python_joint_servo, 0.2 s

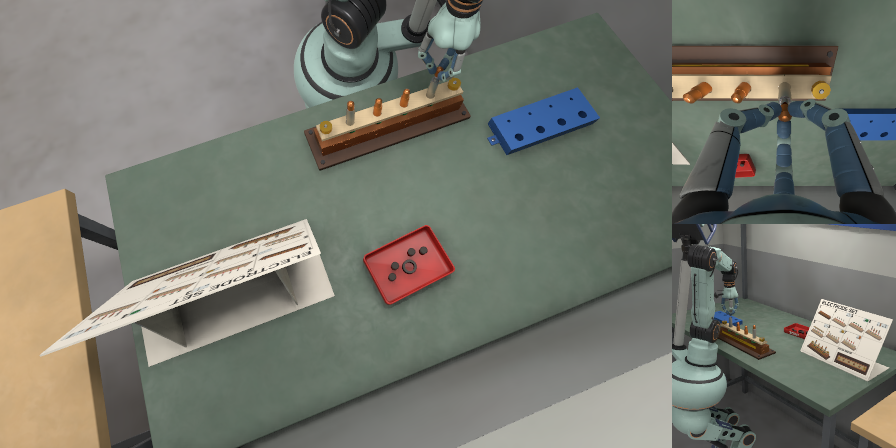R joints -43 -25 132 -8 66 -24, 172 148 159, 0 0 -100, 35 94 0, 10, tips 0 -12 146, 12 7 146, -12 7 146. Torso joints 166. Base. Camera 670 -168 760, -30 4 -95, 19 98 -2
arm.servo_j([-0.752, -0.444, 2.299, -0.141, 1.151, -0.414])
arm.gripper.move(0.010)
arm.move_thumb(0.000, -0.012, 0.146)
arm.move_index(0.012, 0.007, 0.146)
arm.move_middle(-0.012, 0.007, 0.146)
torso.move(0.166)
base.move(0.000, 0.000, 0.000)

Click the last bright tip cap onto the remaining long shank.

arm.servo_j([-0.750, -0.459, 2.313, -0.138, 1.134, -0.417])
arm.gripper.move(0.000)
arm.move_thumb(0.000, -0.004, 0.142)
arm.move_index(0.000, 0.001, 0.139)
arm.move_middle(-0.001, 0.001, 0.140)
